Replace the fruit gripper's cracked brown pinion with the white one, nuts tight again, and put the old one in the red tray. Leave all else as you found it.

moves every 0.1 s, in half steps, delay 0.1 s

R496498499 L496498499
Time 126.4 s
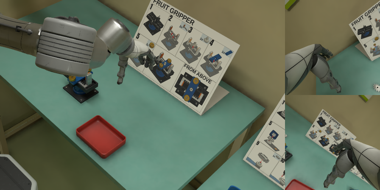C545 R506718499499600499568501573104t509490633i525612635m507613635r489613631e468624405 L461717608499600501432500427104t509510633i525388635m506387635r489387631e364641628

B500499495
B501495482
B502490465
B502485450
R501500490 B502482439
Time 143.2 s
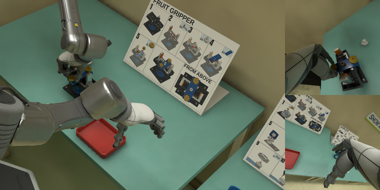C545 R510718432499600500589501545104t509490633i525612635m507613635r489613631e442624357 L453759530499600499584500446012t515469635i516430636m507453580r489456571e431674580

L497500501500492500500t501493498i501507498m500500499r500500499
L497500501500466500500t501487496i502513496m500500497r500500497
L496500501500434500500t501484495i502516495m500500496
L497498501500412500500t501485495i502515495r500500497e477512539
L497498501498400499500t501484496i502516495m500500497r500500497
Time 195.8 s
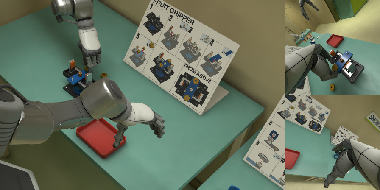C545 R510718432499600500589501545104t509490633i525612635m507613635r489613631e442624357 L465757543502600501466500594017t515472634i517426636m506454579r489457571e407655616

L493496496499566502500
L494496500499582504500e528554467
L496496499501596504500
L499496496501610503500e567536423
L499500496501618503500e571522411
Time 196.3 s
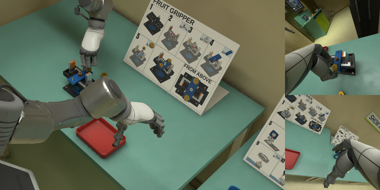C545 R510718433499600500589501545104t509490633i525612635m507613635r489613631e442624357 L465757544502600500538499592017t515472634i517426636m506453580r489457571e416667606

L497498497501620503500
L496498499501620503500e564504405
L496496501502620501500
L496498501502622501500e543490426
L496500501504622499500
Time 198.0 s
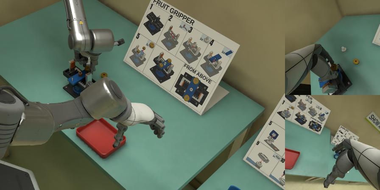C545 R510718432499600500589501545104t509490633i525612635m507613635r489613631e442624357 L467759544499600499561500420016t515472634i516427636m506453580r489457571e434664579

Lt501495500i501507500
L496498501500496500500t500499499i500503499
L496498501500492500500t501493498i501508498m500500499r500500499
L497500501500462500500t501487496i501513495m500500496r500500497
L497500501500430500500t502483495i502516495
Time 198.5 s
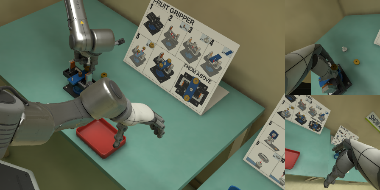C545 R510718433499600500589501545104t509490633i525612635m507613635r489613631e442624357 L467759544499600499566500425011t515469634i517432636m507453580r489457570e433665579

L497498501500408500500t501484496m500500497r500500497e493520508
L499498502500396500500t501484495m500500497r500500497
L499498502500392500500t501484495m500500497r500500497e479516533
L497498501498390499500t501485496m500500497r500500497
L497498501498390499500t501485496m500500497r500499497e464510560
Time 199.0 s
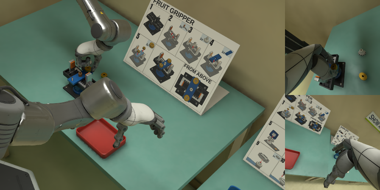C545 R510718433499600500589501545104t509490633i525612635m507613635r489613631e442624357 L466759544500600500600500505010t516468634i516431636m507452574r489457565e429670587

L497498503498390499500t501485496m500500497r500499497
L497500503498390499500t501485496m500500497e448500576
L499500504498390499500t501485496m500500497r500499498
L497500503499394497500t501485496m500500497e443490572
L497500503499400497500t501486496m500499497r500499499
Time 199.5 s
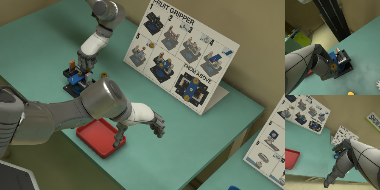C545 R510718432499600500589501545104t509490633i525612635m507613635r489613631e442624357 L465759544500600501549499587010t516467634i516431636m507452570r489455561e415668606

L497500503499414497500t501486496i503517495r500498499e457476549
L499500504497430497500t501486496
L499500502499440497500t501486496
L499500502499446497500t501486496e491458514
L499500504499448497500t501485496
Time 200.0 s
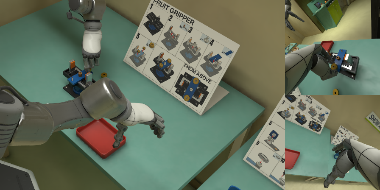C545 R510718432499600500589501545104t509490633i525612635m507613635r489613631e442624357 L465759543500600501481499598010t516468634i518432636m507451567r489453560e408659615

L495500503499450497500t501486496e480498517
L494500500498450499500t501486496
L494500500499448497500t501485496
L494502500501446498500t501485496
L494500500501442498500t501485496
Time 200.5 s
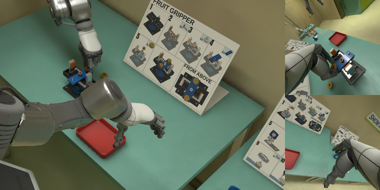C545 R510718433499600500589501545104t509490633i525612635m507613635r489613631e442624357 L465759543499600501438499579010t516468634i517432636m507451567r489453560e395673622

L496500501501436498500t501485496
L496502501501428496500t501485496
L494500500501418496500t501485496
L494500500501410498500t501485496e482602452
L496500499503400499500t501485496
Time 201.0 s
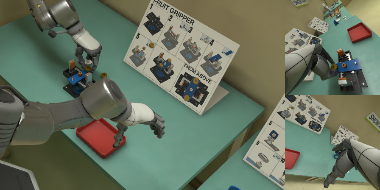C545 R510718432499600500589501545104t509490633i525612635m507613635r489613631e442624357 L466759542499600500403499524010t516468634i517432636m507451567r489453560e384700616

L496500499503394499500t501485496e520592418
L496498499503400499500t502485495
L496498499504414499500t502485495
L496500499504446501500t502485495
Lt502484496
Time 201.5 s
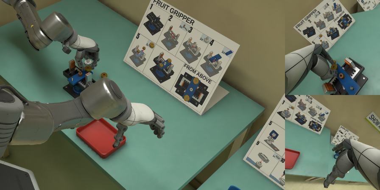C545 R510718432499600500589501545104t509490633i525612635m507613635r489613631e442624357 L466759542499600500418499443010t516468634i517432636m507451567r489453560e388719597

L496498499t502485496
hold
Lt501489497i501512496
Lt500496499i500504499
Lt500501500i501500500
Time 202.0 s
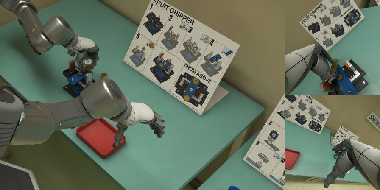C545 R510718433499600500589501545104t509490633i525612635m507613635r489613631e442624357 L466759542499600501420500440011t516468634i517432636m507451567r489453560e389719596

L497500501i501500500
L497500501500508500500t500501500i500500499e501490511
L497496501500540500500t500501500i499500500e492466544
L498488499498574499500t500503500i500498500
L497486501498600499500t499504500i500497500e475418591
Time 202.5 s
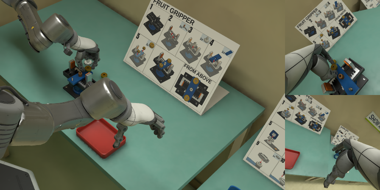C545 R510718432499600500589501545104t509490633i525612635m507613635r489613631e442624357 L466758542499600502407499464014t515470634i517429636m507451567r489453560e387713604

L495486503498614499500e481398593
L497490503498616499500t500501500i500497500m500501505r500502504e494384582
L497492501496614501500t500499500i499499500m500502508r500503507
L497494501496602501500m500501509r500503507
L497494501496590501500m500500507r500501506
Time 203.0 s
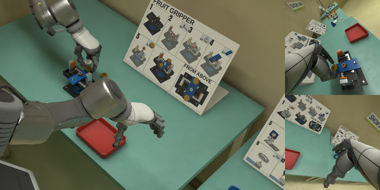C545 R510718433499600500589501545104t509490633i525612635m507613635r489613631e442624357 L465757542500600503421498561017t515473634i517426636m507453575r489456566e389684622

L497496501496578501500m500500505r500500504
L499496504496568501500r500500503
L500496506497560501500m500500502e581384459
L502494507500558500500
L496494499499560502500
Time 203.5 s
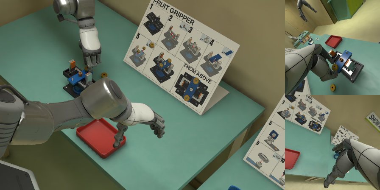C545 R510719432499600500589501545104t509490633i525612635m507613635r489613631e442624357 L465757544502600501471499596017t515472634i516426636m507453580r489456571e407656616

L495494496499566502500
L496496501499582502500e530552466
L496496499499598502500
L497496497501610503500e566534425
L497498497501616503500
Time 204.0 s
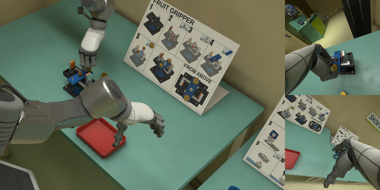C545 R510718433499600500589501545104t509490633i525612635m507613635r489613631e442624357 L465757544502600499549499587017t515472634i516426636m507453580r489456571e416667606

L499498496501620503500e571512405
L499498497502622501500
L498496499504622501500e556494411
L497498501504622501500
L497500501504622501500e536488434
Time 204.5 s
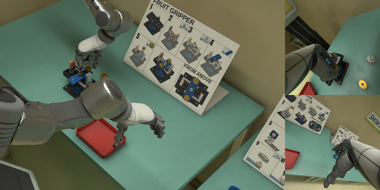C545 R510718432499600500589501545104t509490633i525612635m507613635r489613631e442624357 L466756544500600498600499495017t515472634i516426636m507453580r489456571e430667586

L496504501504618499500
L496508499503608499500e517486468
L497510497502592501500e512488476
L497508497502556501500
L496502499503522499500
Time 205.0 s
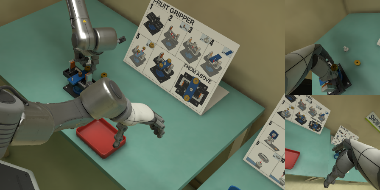C545 R510718432499600500589501545104t509490633i525612635m507613635r489613631e442624357 L467759543498600499562500421017t515472634i516426636m507453580r489456571e434664579

L497498501501504498500
L497498501
Lt500499500i500503500
Lt501496500i500506500
L497498501500498500500i500506499
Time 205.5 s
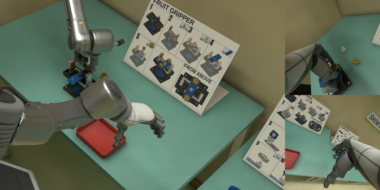C545 R510718433499600500589501545104t509490633i525612635m507613635r489613631e442624357 L467759543499600499560500420014t515471634i516428636m507453580r489456571e434664579

Lt500496500i500507499
L497498501500498500500t500499500i500502499
L497498501500496500500t500495499i501507499m500500499
L498498499500490500500t501489497i502512497m500500497r500500497
L500498500501462498500t501485495i502517495m500500496
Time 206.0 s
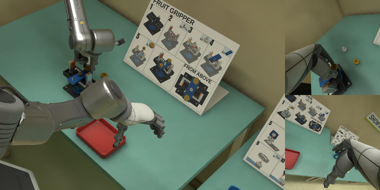C545 R510718433499600500589501545104t509490633i525612635m507613635r489613631e442624357 L467759543499600499564500423010t515468634i517431636m507453579r489456570e434664579

L499498502501430498500t501486496r500500497
L499498502500406500500t501486496i503518494m500500497r500500497e493520508
L500498500498396499500t501486496m500500497r500500497
L500498500498392499500t501486496m500500497r500500497
L499498502498390499500t501486496m500500497r500499497e475516545
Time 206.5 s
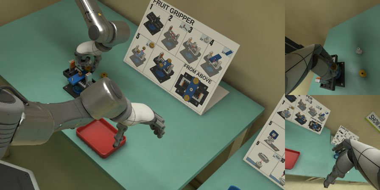C545 R510718433499600500589501545104t509490633i525612635m507613635r489613631e442624357 L466759544500600500600500494009t516467634i517431636m507453574r489456565e430669584

L499498502498388499500t501486496m500500497r500499497
L499498502498388499500t501486496m500500497r500499497e457506568
L499500502498388499500t501486496m500500497
L497500501498388499500t501486496m500499497r500499498e441494580
L497500503498394499500t501486496
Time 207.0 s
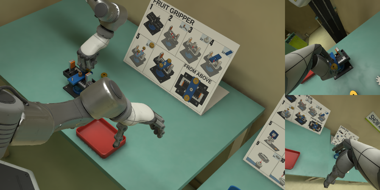C545 R510718433499600500589501545104t509490633i525612635m507613635r489613631e442624357 L465759543501600501557499582010t516468634i517432635m507452569r489455561e418669603

L497500503498400499500t501485496i502517495r500498499e443482566
L497498503497414497500t501485496
L495498503497430497500t501485496
L497500503499440497500t501485496e479462525
L497500503501444498500t501485496
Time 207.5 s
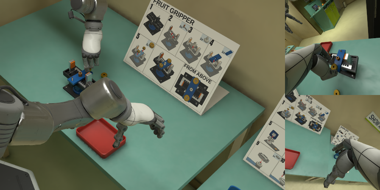C545 R510718432499600500589501545104t509490633i525612635m507613635r489613631e442624357 L465759543500600501486499599010t516468634i516432636m507452568r489453560e408661615

L497500503499448497500t501485496
L495500503498450499500t501486496
L494500500498450499500t501485496
L496500501499448497500t501485496
L495500503499444497500t501485496
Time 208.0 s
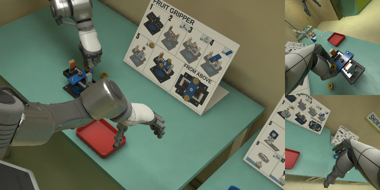C545 R510718433499600500589501545104t509490633i525612635m507613635r489613631e442624357 L465759543500600501443499582010t515468634i516432636m507452568r489453560e399666620

L495500503499442497500t501485496
L495500503501436498500t501485496
L496500501501430498500t501485495
L497502501501418498500t501485495
L497502501501408498500t501485495e482602452
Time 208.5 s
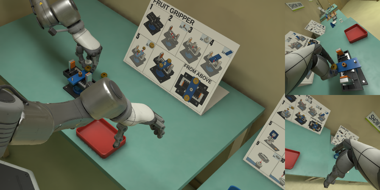C545 R510718432499600500589501545104t509490633i525612635m507613635r489613631e442624357 L466759542499600500406499533010t516468634i516432636m507452568r489453560e385694619

L496500501503398499500t501485496
L497500501503394499500t501485496
L498500499503398499500t501485496e529582411
L496500499504412499500t501484496
L496500499504446499500t501484496i503515495
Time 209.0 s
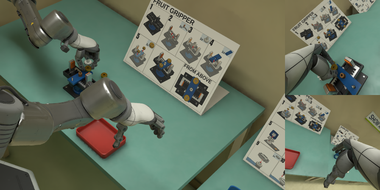C545 R510718432499600500589501545104t509490633i525612635m507613635r489613631e442624357 L466759542499600500415499447010t515469634i516433636m507452568r489453560e388716600

L496500499t501484495
Lt501484495
Lt501484495
Lt501488497i501512497
Lt500496499i500504499
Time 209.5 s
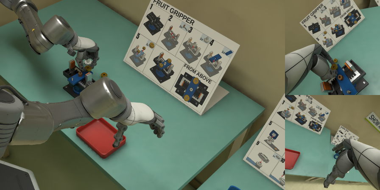C545 R510718433499600500589501545104t509490633i525612635m507613635r489613631e442624357 L466759542499600501420500440010t515468634i517432636m507452568r489453560e390718597

L498500499t500501500i500500499
Li501500500
L497498501500506500500t500501500i501500500
L497494501500536500500t500501500i500499500
L497490501500568500500t500503500i500497500e484444570
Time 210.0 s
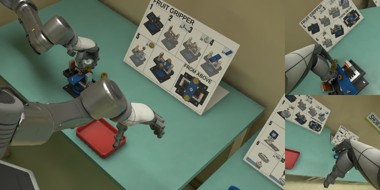C545 R510718432499600500589501545104t509490633i525612635m507613635r489613631e442624357 L466758542499600501414500449014t515470634i518430636m507452568r489453560e389716599

L497486503498592499500t500503500e480420588
L497486503497606501500i500498500e477406589
L497488503497610501500t500499500i499498500m500501504r500502504e487396578
L497492501496608499500t500499500m500502507r500503507e507386563
L496494501496600499500m500502508r500503507
